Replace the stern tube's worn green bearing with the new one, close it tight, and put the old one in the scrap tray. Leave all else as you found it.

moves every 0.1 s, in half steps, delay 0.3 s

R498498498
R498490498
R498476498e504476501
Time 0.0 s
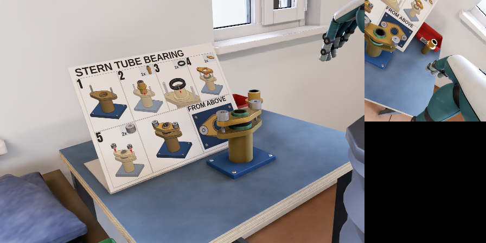C520 R582533415500600500452500588096t515488623i521606624m504606625r487607622l472604602e658527377

R496460499e504462499
R496450499e505450497
R496456497e507452495
R498466498e509458491
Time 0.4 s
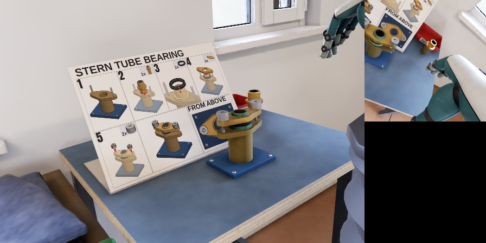C520 R582530415500600500452500588096t515488623i521606624m504606625r487607622l472604602e658526377

R498482500e509474493
hold
hold
hold
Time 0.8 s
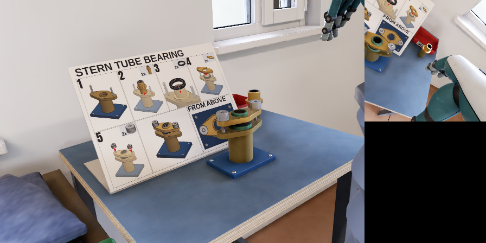C520 R582522415500600500452500588096t515488623i521606624m504606625r487607622l472604602e658517377

R496494497
hold
B500499506
B500496516
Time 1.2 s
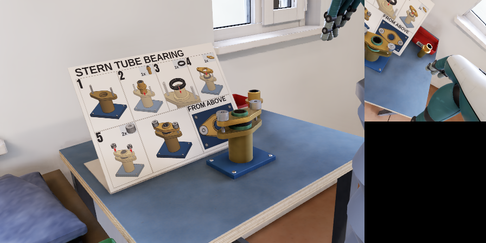C520 R582522415500600500452500588096t515488623i521606624m504606625r487607622l472604602e658517376

B500493529
B500490541
B501487552
B501485561
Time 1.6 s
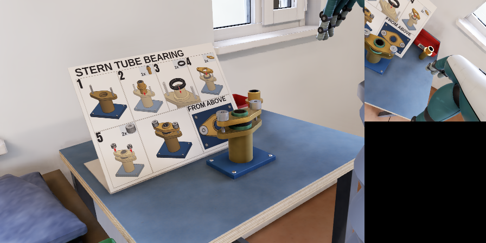C520 R579522415500600500450500586096t515488623i521606624m504606625r487607622l472604602e657517378

B501484568
B501482575
B501481579
B502481580
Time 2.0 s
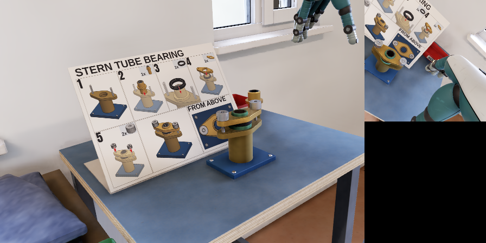C520 R567522417500600500437500577096t515488623i521606624m504606625r487607622l472604602e650516391

B502482579
B501482575
B501483570
B501485563
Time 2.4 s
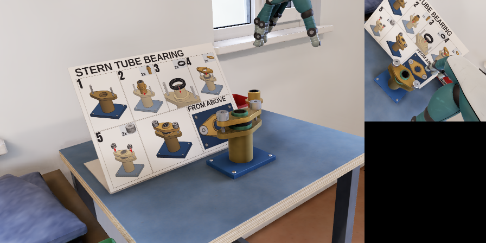C520 R550522416500600500422500563096t515488623i521606624m504606625r487607622l472604602e635517409

B501487554
B500490544
B500493532
B500495520
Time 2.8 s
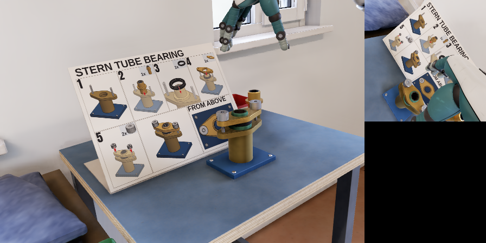C520 R532522411500600500410500544096t515488623i521606624m504606625r487607622l472604602e617517422

hold
hold
hold
hold
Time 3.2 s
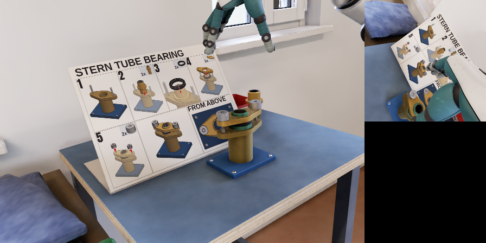C520 R525522408500600500407500536096t515488623i521606624m504606625r487607622l472604602e608517427

hold
hold
hold
R497498493498500502500
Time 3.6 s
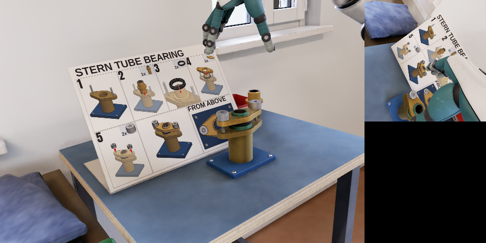C520 R525522408500600500407500537096t515488623i521606624m504606625r487607622l472604602e608517428

R496498489495500503500
R494498485493502505500
R491498480491502507500
R489498476487502508500
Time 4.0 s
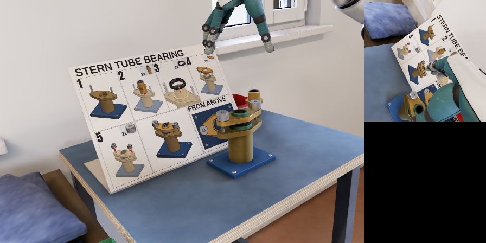C520 R525522408499600499407500537096t515488623i521606624m504606625r487607622l472604602e608517428

R488498472482504511500
R485498467478504513500
R483496463474504514500
R484496459472506514500
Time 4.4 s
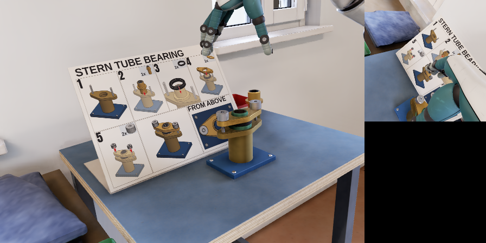C520 R523522404494599491408498538096t515488623i521606624m504606625r487607622l472604602e609518427

R484492457467508515500
R483488453463508517500
R485484451459508516500
R486480447453510517500
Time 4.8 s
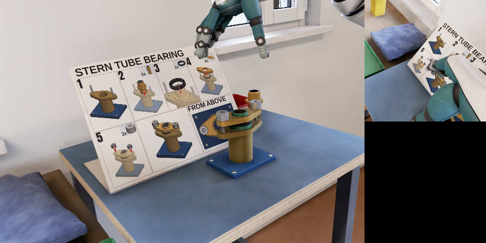C520 R520522396483595472409496542096t515488623i521606624m504606625r487607622l472604602e611519426

R486474447447512516500
R487468450443512516500
R489464454441512515500
R492458458435514515500
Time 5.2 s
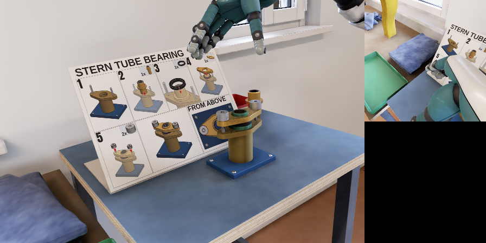C520 R517519386472582450412499548096t515488623i521606624m504606625r487607622l472604602e615521424

R493452465429516512500
R496448473426516511500
R496444483422516511500
R499442496418518510500
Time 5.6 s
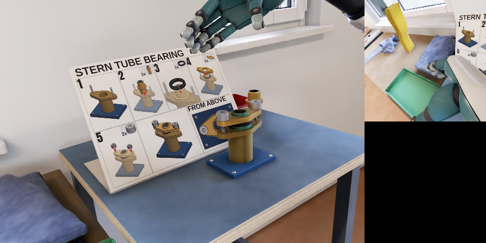C520 R514509375457545422417515554096t515488623i521606624m504606625r487607622l472604602e620523421

R501442508414518507500
R505444521410518507500
R507446535406518506500
R508444552400518507500
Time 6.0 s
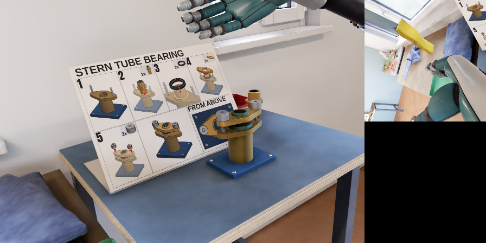C520 R513497373446500416421536550096t515488623i521606624m504606625r487607622l472604602e626524418

R512444569389516510500
R516446585379514510500
R518456598375512512500e521506479
R520470608368512515500e517506480
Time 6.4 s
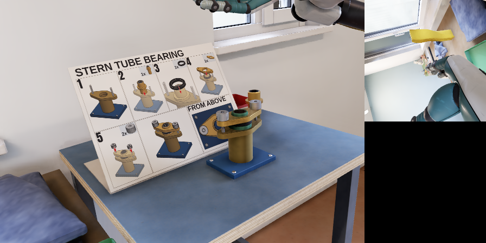C520 R515482383438441448424562521096t515488623i521606624m504606625r487607622l472604602e634524415

R520488612366508518500e510514473
R518502608367504521500e500518472
R515518601369502523500e494520475
R511534589375502524500e491520476
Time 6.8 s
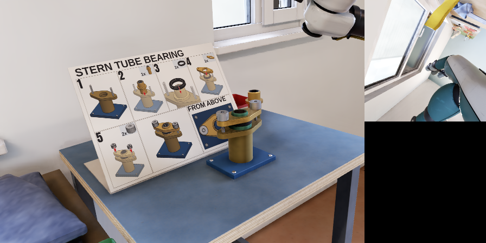C520 R519475405441420512420556478096t515488623i521606624m504606625r487607622l472604602e639525411

R509550578377502526500e490520474
R505564563379502524500
R503576549379504524500
R501584533381506523500
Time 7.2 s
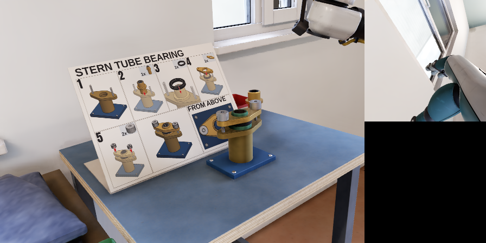C520 R524482432453463580414498449096t515488623i521606624m504606625r487607622l472604602e639529406

R498590514386508521500
R496592499388510520500
R494592485390512518500
R495588477395518513500
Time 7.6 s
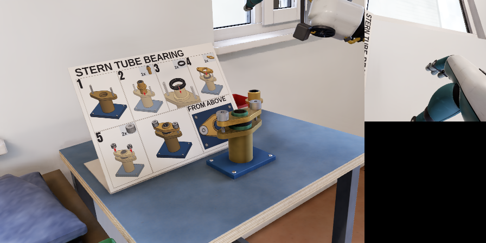C520 R525499442456523587417452471096t515488623i521606624m504606625r487607622l472604602e636532401

R500574484412526505500
R506550501442532497500
R512530516465534489500
R515518520476532486500
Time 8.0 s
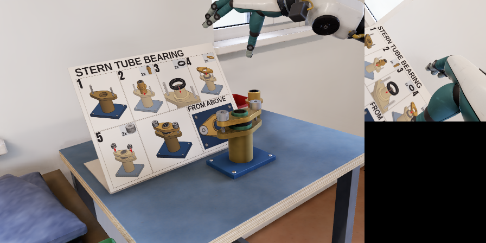C520 R525521439456575550424439524096t515488623i521606624m504606625r487607622l472604602e634536396

R517514519480532487500
R518512515480532487500
R517510507480530487500
R516508502482526487500
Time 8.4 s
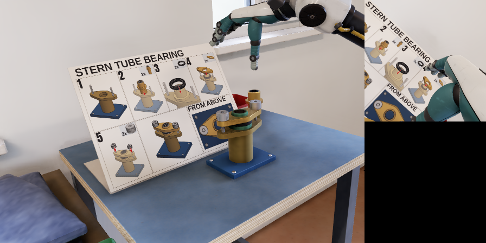C520 R528530441471591530433458562096t515488623i521606624m504606625r487607622l472604602e625539394

R514508498481524489500
R513506494483522489500
R513504492483520489500
R512502490485520492500
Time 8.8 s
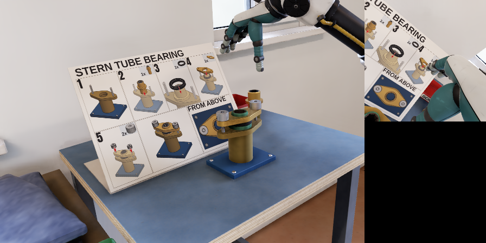C520 R533533442484596521445474579096t515488623i521606624m504606625r487607622l472604602e615541392

R510500489487518492500
R510500487487514492500
R508500487489512494500
R506500489491512495500
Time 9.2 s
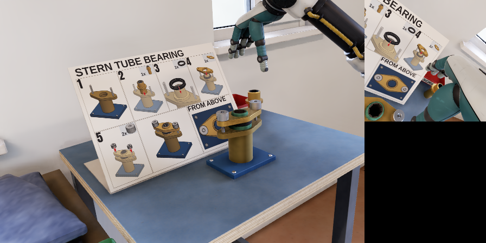C520 R536534441492599512455485588096t515488623i521606624m504606625r487607622l472604602e608542391

R506498489491510495500
R503496490493508495500
R503496492494506497500
R501498494
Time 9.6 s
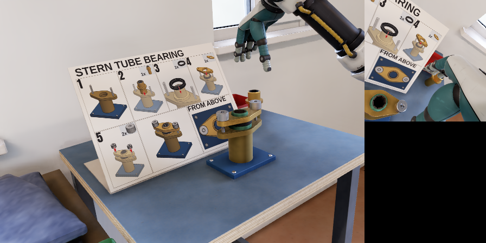C520 R538535438498600504465496593096t515488623i521606624m504606625r487607622l472604602e602542390

R501498494498502498500
hold
R498496498500500500500
hold
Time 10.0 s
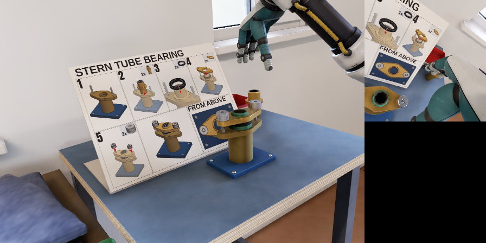C520 R539535437500600500468500595096t515488623i521606624m504606625r487607622l472604602e600542390

hold
hold
hold
R499496496
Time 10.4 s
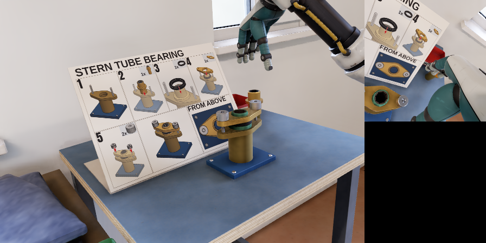C520 R539535437500600500468500595096t515488623i521606624m504606625r487607622l472604602e599541390

R499494494
hold
R499496496
hold
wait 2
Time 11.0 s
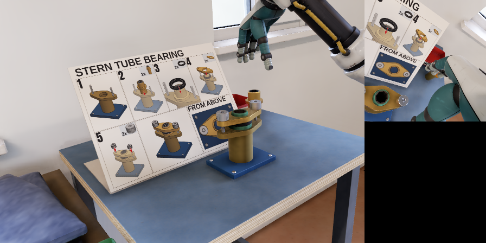C520 R539535437500600500468500595096t515488623i521606624m504606625r487607622l472604602e598542390

Ri501500500r500494501l500499501
Ri502500500m501500500r500467498l502482507
Rm502500500r502439474l505451500
Ri502500500r502447453l507439474
Rr504473453l505459452
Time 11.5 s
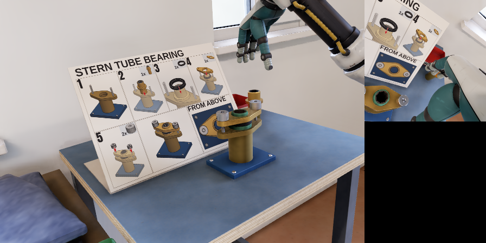C520 R539535437500600500468500595096t515488623i521606624m504606625r488605622l472604602e598542389

Rr501494475l503487463
Rl500500484
Rr500500498l501500498
R498506498500506500500t500510501i500486501m500489500r500501496l500501497
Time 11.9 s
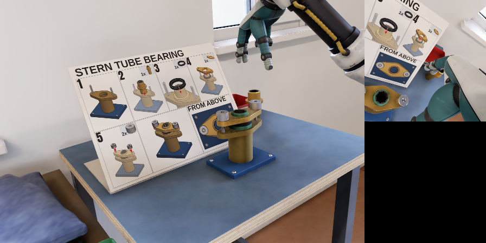C520 R539535437500600500468500595096t515488623i524605624m506606625r490540573l479537569e598542389

R498520498500520500500t500512501i500485501m500488500l500501497
R498534498500532500500t500513501i500488500m500488500
R498538500500536500500t500512500i500489500m500488500
R498540500500536500500t500512500i500488500m500488500
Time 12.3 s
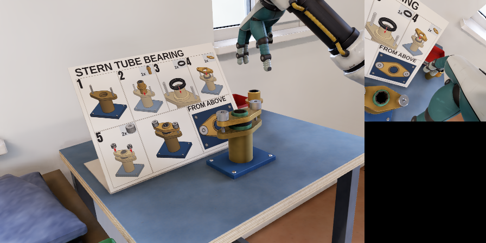C520 R539536437500600500471500596089t515494624i524596626m506600625r490540567l478539561e598542389

R498540500502536500500t500512500i500489500m500488500
R498540498502536498500t500510500i500495500m500495500
R500540498500536498500t500503500i500497500m500495500
R500530498500528500500t500502500m500496500
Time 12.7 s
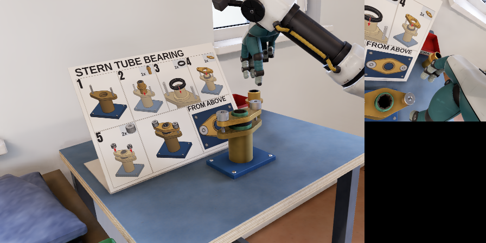C520 R538544437500600499497501600058t515510624i524580626m506584625r490540566l478539560e595543381

R500514500500516500500t500509499i499494499m500494499r500500499l501500499
Rt500502500i499500500m501499500r500500499l501500500
Ri500502500r500500501
Rm500501500r500500501
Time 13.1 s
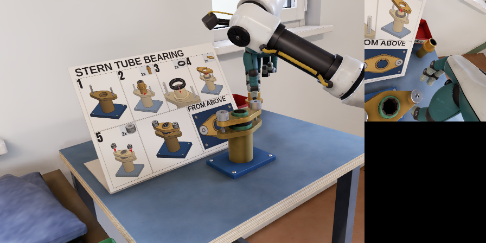C520 R538552437500600500519500598045t515516624i524576625m506577625r490540566l478539560e593544377

R501500496
R501510496
R501516496
R501518496
R501516496
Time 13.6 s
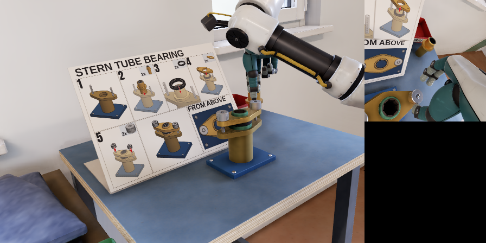C520 R538552437500600500520500598044t515518625i524577625m506576625r490540566l479539560e593544377

R503514496
R501510496
R501510496
R499508496
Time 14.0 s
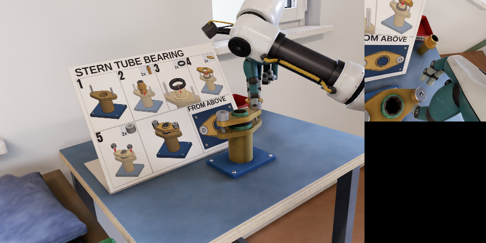C520 R538556437500600500520500598044t515518625i524577625m506576625r490540566l479539560e594544375

hold
hold
hold
Rt500511500i500489500m500490500
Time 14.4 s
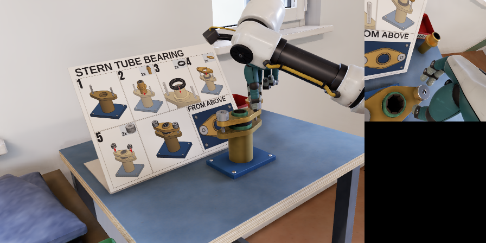C520 R539559437500600500520500598044t515518625i524577625m506576625r490540566l479539560e596545374

Rt500513500i500488500m500489500
Rt500511500i500488500m500489500
Rt501509498i499496499m500496499r500500499l500500499
Rt502523491i498490496m500490495r500500497l500500498
Rt505538481i497482493m499482491l500500497
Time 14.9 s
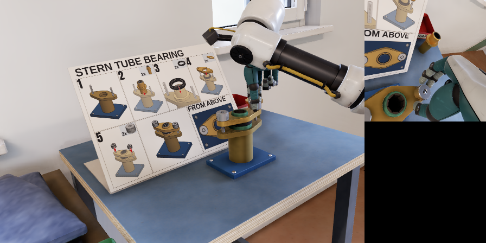C520 R539559436500600500520500598027t515526625i524568625m506568625r490540566l479539560e596545374

R500496498t505540478i497479492m499479490r500500497
Rt505541477i497477491m499477489r500500497l501500497
Rr500500497
Rt505540478r500500497l501501498
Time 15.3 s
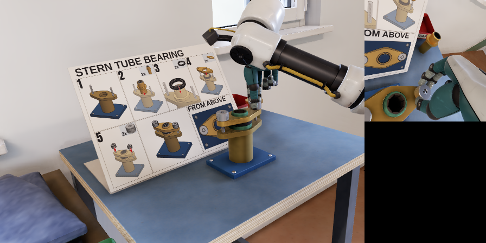C520 R539559436500600500520500598018t516532623i523565625m506566625r490540564l479539558e596545374

Rt505538480i497479492m501479491r500500497l500500498
Rt504534483i498481493m502482492l500500498
Rt503531486i498483494m502484493r500501497l500500498
R502496498500492500500t502526489i498485495m502486494l500501498
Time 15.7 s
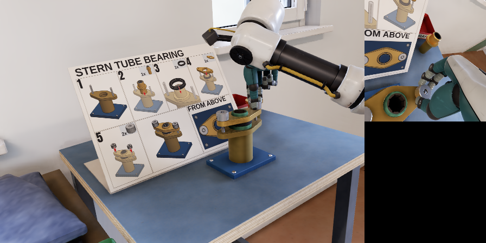C520 R538559436500600500520500598017t515533623i523564625m503565624r490540561l479540555e596545374

R500496498500478500500t501524490i498487496m501487495
R501496496500466500500t501523491i498488496m500488495r499501499l500501499
R501496496500462500500t500524491l500501499
R498496498500460502500t499527489i498485495m500486494r500502499
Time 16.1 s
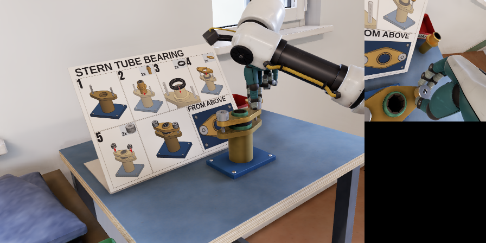C520 R539559437500600500518500598018t516532624i524564625m505565625r490541557l479540552e596545375

R498496498500460502500t498532486i498482494m500485494
R498496498502460500500t497534484i497481493m500484493
R496496497502458500500t495534484
R496496499500458500500t494532485i497481493m501485493
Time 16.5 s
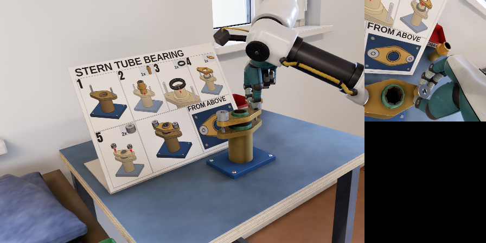C520 R539559437500600500496500600018t520532624i523565625m505564625r490541556l478541551e604545376

R496496497498460502500t492530485m502486493
R498496498500460502500t490529487i499482494m502487494
R496496497500460502500t489528487i499483494
R498496498500458500500t488527488i498485495m501487494
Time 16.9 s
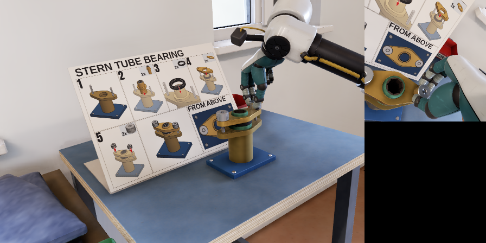C520 R539559437500600500465500594016t523533624i522565625m504563624r490543556l478541551e613544381

R500498498500458500500t487525489i498489496m500488495
R504498499500460500500t488522490i498494498
R508498503500462498500t488520491i499498499
R508498503500460498500t488518492i500498500
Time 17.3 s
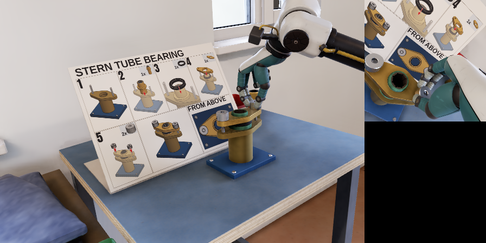C520 R538559436500600500439500580014t521533623i524560624m506565625r490543556l478541551e623541390

R507498505500460498500t487519492i500497499
R507498507500460498500i500496499m500486494
R507498507500462500500
R507498509502462500500t497516494i499496499m500489496
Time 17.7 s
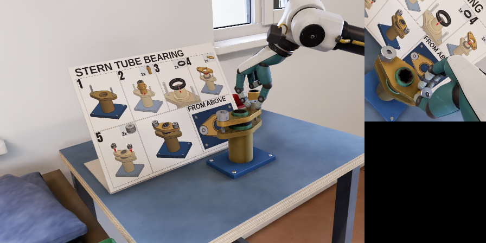C520 R538559435500600500419500559012t520535623i523558623m506566625r490543556l478541551e633533402

R506498511502460498500t496513494i499498499m500490496
R505498509502460498500t494509496i499499500m500491497
R503498507500462498500t492508497i499497499m500490497
R503498509500462498500i499496499
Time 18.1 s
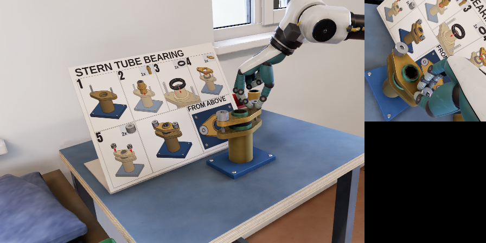C520 R539560435499600499406499534007t523539622i523557623m506566625r490543556l478541551e641520416

R503498509502462498500
R503498509502460498500t491504499i500497500m500492498
R503498509500460498500t490501500i500499500m500494498
R503496509500462498500t489498501i500501500m500495499
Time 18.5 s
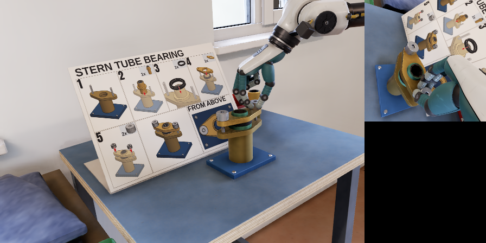C520 R539560435499600499400500510006t526540621i523558624m506565625r490543556l478541551e643507426

R503496509502460500500t489495502m500496499l500500501
R500496510502460500500t489493502i500502500m501497499r499500502l500500502
R500496510500460498500t489493502i500502501m501498499r500499503l501499503
R500498510500460498500r500499503l501499503
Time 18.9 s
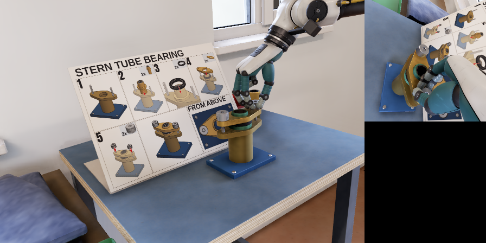C520 R539560435500600499402500478003t527543621i523559624m506564625r490543556l478541551e641500431

R500498510502460498500t489493502r500499503l501499503
R499498510502462498500r500499503
R499500510502462498500t489494502i500501500r500499503l500499502
R497498508500460500500m500498499
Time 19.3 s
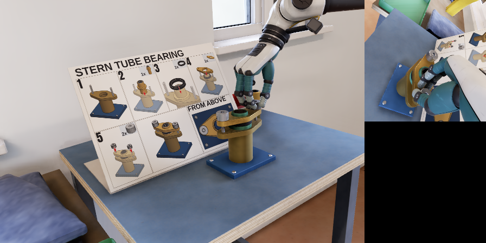C520 R539559435500600499413499451007t527540622i523561625m507564626r490542559l479541554e636502432

R495498505500460500500l500500501
R495498503500460498500r500500501l500500501
R498498502502460498500t496504499i500498500
R498498500502460498500t498506498i500497499
